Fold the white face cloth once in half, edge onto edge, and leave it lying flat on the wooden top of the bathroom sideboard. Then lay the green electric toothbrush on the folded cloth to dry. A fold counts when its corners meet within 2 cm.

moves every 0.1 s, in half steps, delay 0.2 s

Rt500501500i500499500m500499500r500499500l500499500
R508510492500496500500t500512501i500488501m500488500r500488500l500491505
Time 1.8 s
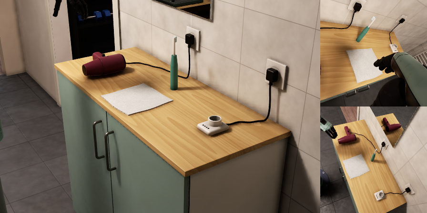C527 R414612661500600500598500479096t515488623i521606624m504606625r487607622l472604602e293568642

R520528480500488500500t500511501i500487501l500492504
R536552462500480502500t500515501i500487501m500488500r500489500
R550574448500472502500t500513500i500488500m500488500r500489500l501490504
R559588438500466502500t500513500i500488500m500488500r500488500l500487502
R563594433500462500500t500512500i500490500m500488500r500488500l500487501
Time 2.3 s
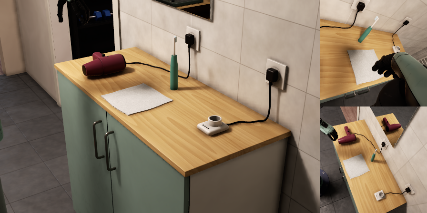C527 R419619656499600500599501489071t515504625i521589626m504591625r488592622l473593608e298564636

R565594431500462500500t500512500i500489500m500488500r500488500l500490500
R565594433500462500500t500503500i500498500m500499500r500494500l500497499
R565594431500464500500t501515498i500491499m500496499r500494500l500497500
R563594433500464500500t500502500i500497500m500495500r500496500l500497500
R563594433500464500500t500502500m500495500
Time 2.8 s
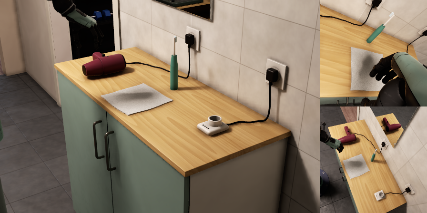C527 R433639641498600499598502517045t515518624i521577626m504579625r488577622l473578609e318559616

R565594433500462500500m500499500e615520385
R565594433500462500500m500499500e617534375
R563594433500464500500
R556594442500466500500
R544592456500472500500
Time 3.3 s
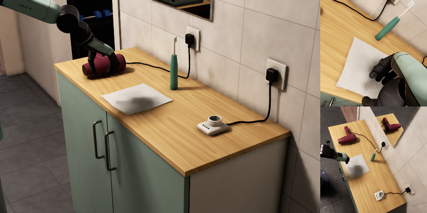C527 R447660626497600499590503544038t515521624i521573626m504574625r488574622l473576609e343563591

R530582470500478500500
R518568482500484500500
R510546490500490500500
R504524494
hold
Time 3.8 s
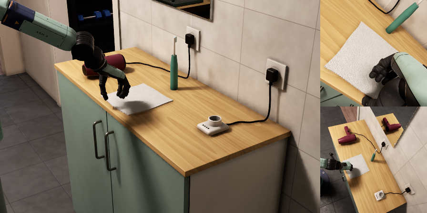C527 R454677620497600498581504558038t515520624i521573626m504573625r488574622l473576609e358574576

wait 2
R500500502
R498504502
R496508504
R496512504
R496512506
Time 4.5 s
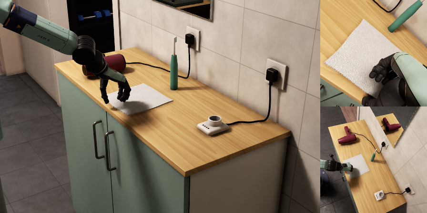C527 R454678620497600498581503559038t515520624i521573626m504573625r488574622l473576609e359575575

R496512504
R496512504
R498514502
R500514502
R500514500
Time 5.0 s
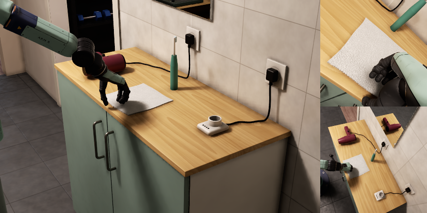C527 R453681620497600498581503559038t515520624i521573626m504573625r488574622l473576609e360575575

R500500500
Ri500501500
hold
hold
hold
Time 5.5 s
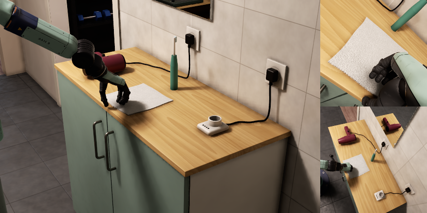C527 R453681621497600498581503559037t515520624i521573625m504573625r488574622l473576609e360575575

hold
R490502492i500501500
R480502484500498498500m500501501
R472506478504498492500
R472508480512498484500
R476512482520500476500
R478514484524500470500i500499500
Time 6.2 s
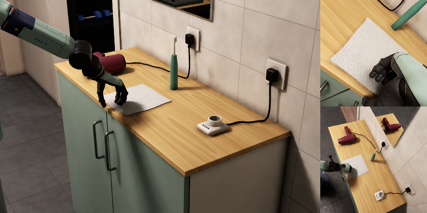C527 R450682618500600499580500559039t515520624i521574625m504574626r488574622l473576609e356576570

R482514486524500468500m500499500
R482514488524500468500i500498500
R484516488526500468500m500497499
R484516488526500468500
R484516488526500466500m500496499
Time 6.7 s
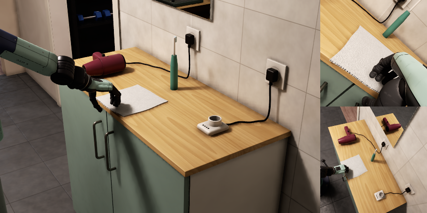C527 R447684616523596516577472557039t515520624i521574625m504575626r488574622l473576609e347592545

R486514490526502466500i500497500
R486514490524502468500
R488512492522500470500m500496500
R490510492520500474500
R494508494518500478500i500497499
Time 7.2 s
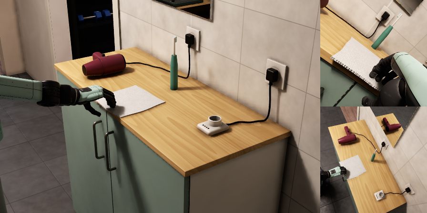C527 R445686614546583532567444549038t515520624i521574626m504574625r488574622l473576609e335628522

R496506496m500497499
hold
R500502500500500498500
hold
hold
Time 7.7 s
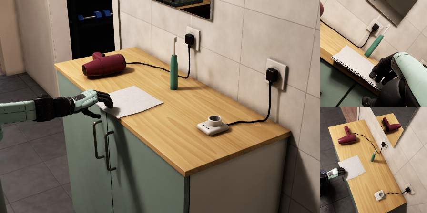C527 R444686614555574540559432544037t515520624i521572625m504572625r488574622l473576609e329648518

R502500500t500505500i500495500m500494500r500495500l500495500
R504498502i500496500m500495500
R506496504m500495500r500495500
R506494504t500504500i500495500m500494500r500494500l500495500
R506494504t500504500m500494500r500495500l500495500
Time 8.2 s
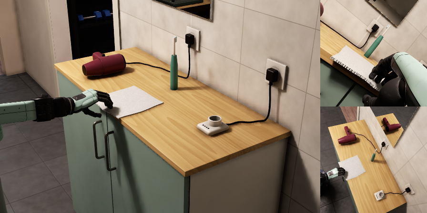C527 R444686614555573539559432544029t515525624i521570625m504569626r488569622l472571609e330648518

R508492504i500496500m500495500r500494500l500495500
R508494504t500504500i500495500m500494499r500494500l500495500
R508492504t500504500m500494500r500494500l500495500
R506492504t500504500i500496500m500495500r500494500l500495500
R506492504t500504500i500495500m500495500r500494500l500495500
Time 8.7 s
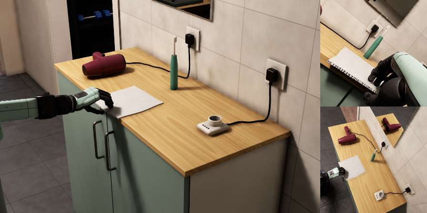C527 R446684615555573539559432544017t515530624i521563625m504562625r488560622l472564609e332645519

R506494504t499504500m500494500r500494500l500495500
R506494504t499504500i500495500m500495500r500494500l500494500
R504496504t500505500i500495500m500495500r500494500l500494500
R502496502500500502500t500505500i500495500m500494500r500494500l500494500
R502492502494500510500t500505500i500495500m500494500l501494500
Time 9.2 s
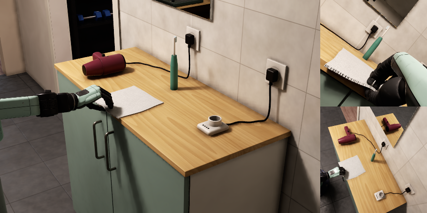C527 R447683616555574539559432544004t515536624i521556625m504554626r487551622l472555609e334643519

R506486504486500520500t500506500i500494500m500494500l501495500
R508480506478500530500t500507500i500493499m500495499
R510476508476500534500t500505499m500497499
R510472508474500536500t502521493i499489496m501492496
R510472508474500536500t503535484i498481492m502489494
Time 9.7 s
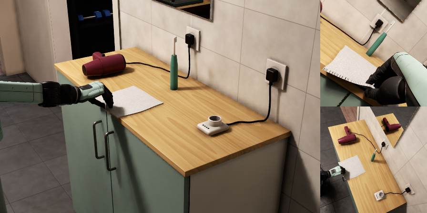C527 R448680616543585531568447550000t515537626i521553626m503550627r488547622l473549609e340616528

R510474508474502536500t505545475i497476488m502486492
R510474508474502534500
R510476508476500530500t505543476
R508478506480500526500
R506486502488500518500
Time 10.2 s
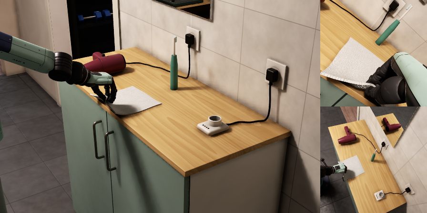C527 R449675618519597514579476557000t516540625i521552626m504548626r488547622l473549609e346582555

hold
hold
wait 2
R500500502498500502500
R502496504494500508500
R506490510486500516500
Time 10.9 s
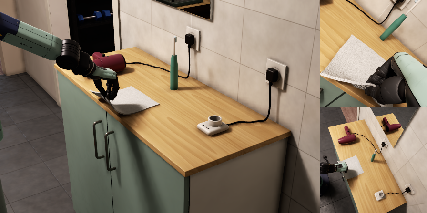C527 R449674618511599509580486558000t516540625i522552626m504548626r488547622l473549609e348577563

R512484514480500524500
R514480516476502530500
R514478516476502534500
R514478518474502534500
R518478520474500534500
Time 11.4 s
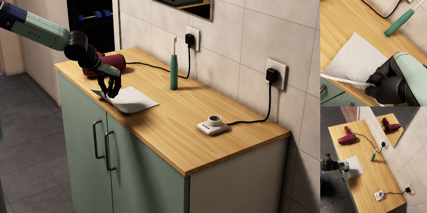C527 R451671619496600497581505558000t516540625i522552626m504548626r488547622l473549609e354571579

R524476524472500534500
R538474530474500534500
R552474540474500534500
R566482547478500530500
R572496553482500524500
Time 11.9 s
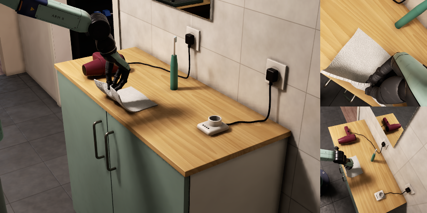C527 R455666624471593479576536554000t516540625i522552626m504548626r488547622l473549609e369574590

R570514549492500510500
R562528545502500496500
R546538532512500482500
R532540524520500472500
R522536516522500470500
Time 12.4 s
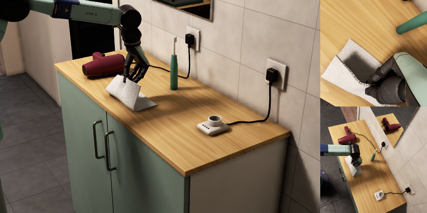C527 R469667634461588472572548551000t516540625i522552626m504548626r488547622l473549609e386585597

R516532512522500470500
R514526510518500476500
R510518506514500480500
R506512504
hold
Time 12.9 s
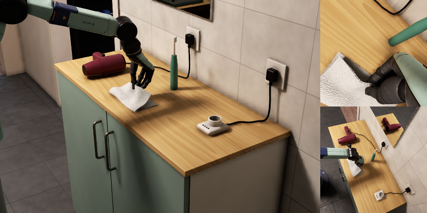C527 R475674638479597485579525556000t516540625i522552626m504548626r488547622l473549609e383584592

hold
hold
hold
Rt504540477i497477488m502489493l500501500
Rt502525487i498489495m500500497r499509501l497509502
Rt499493499i500514501m500517501r499523502l496526503
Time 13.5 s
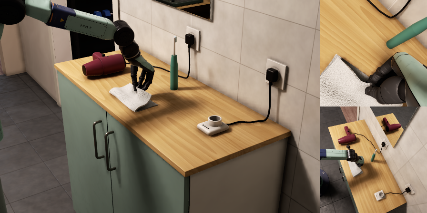C527 R475676638483598487580521556000t516540625i522552626m503548626r488547622l473549609e382584591

Rt499468500i500533500m501538502r499533501l499533501
Rt499462500i500531498m501535500r500528500l501526499
Rt500470500m502522499r501516498l502514498
Rt500488499m501508498r501510498l502509498
Rt500498499i500502500
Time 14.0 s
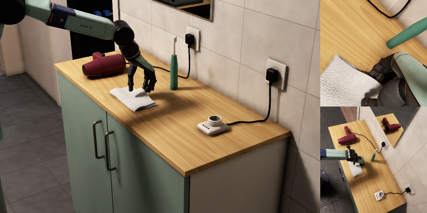C527 R475676638483598487580521556061t515508625i521585625m503584626r487582623l471583611e382584591

Rt500501500
hold
R500498500
R502488502
R504476504
R500466500
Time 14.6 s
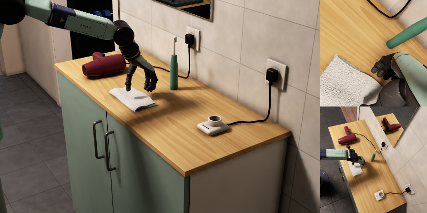C527 R475675638483598487580521556065t515507624i521587625m504587625r487587622l472588610e382584591

R490466490
R478480476504500496500
R468502466506500492500
R472528468508500490500
R480544478506500492500
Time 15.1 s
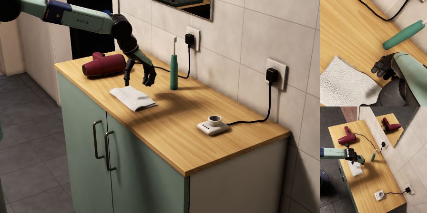C527 R473670635485598489580519557065t515507624i521587625m504587625r487587622l472588610e377580589

R492548490
R496540496
R500526500502500500500
R500516500
hold
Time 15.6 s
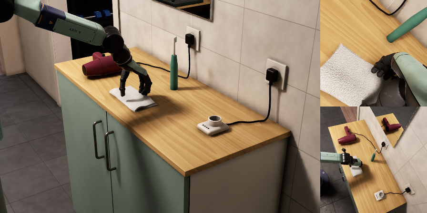C527 R470678633489599492581514557065t515507624i521587625m504587625r487587622l472588610e377581586

R500504500
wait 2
R500488500
R500470500
R500442500502500496500
R500426500508504490500
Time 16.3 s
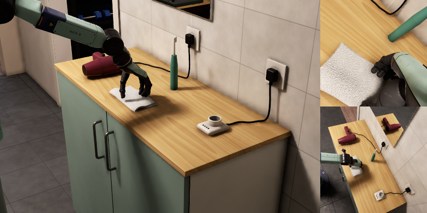C527 R470678633489599492581514557064t515507624i521586625m504587625r487587622l472588610e376581585

R506434500518514490500
R514458502528526492500
R522478504536538494500
R524484506542546492500
R526484506544548492500
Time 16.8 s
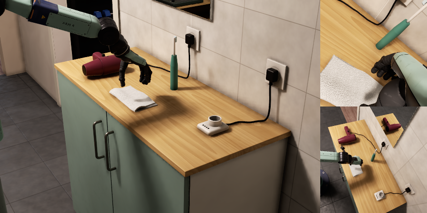C527 R472666634494600504586503550065t515507624i521586625m504587625r487587622l472588610e370577583

R526484506546548492500
R526484506546548494500
R524486506544550494500
R524488508544550492500
R524490510544548492500
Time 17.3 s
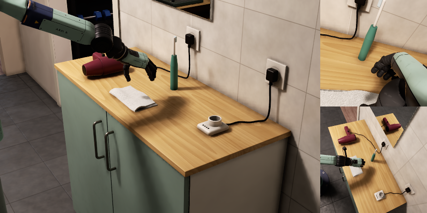C527 R478662636507593537598487514064t515507624i521586625m504587625r487587622l472588610e367577581

R524494508546548492500
R524496510544548492500
R522500512544550492500
R524500514544548492500
R522502514546548494500e526510520
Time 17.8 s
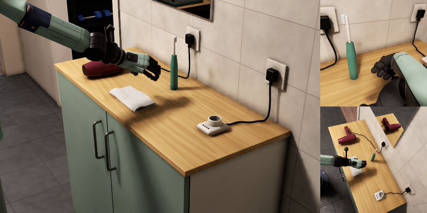C527 R484660639531575559595483473064t515507624i521586625m504587625r487587622l472588610e369577582

R522506512544548494500
R520506512540546494500
R518506510536540494500
R514504510530532494500
R512504508522524496500
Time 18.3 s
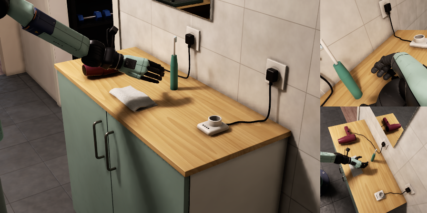C527 R490660642557552564577493437065t515507624i521586625m504587625r487587622l472588610e375580586

R508502506512514498500
hold
hold
hold
R510506512t500505500i500495500m500495500r500495500l500498500
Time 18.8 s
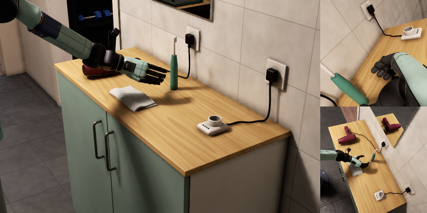C527 R493660643566543562568500427065t515507624i521586625m504587625r487587622l472588610e378582587

R522514522l500498500
R536524536t500505500i500495500m500495500r500495500l500499499
R544526540500500498500t499500500i500499500m500499500r500496500l500501499
R546530546t500509500i500495500m500498500l499499498
R546530544t500503500i500498500m500498500l499504498
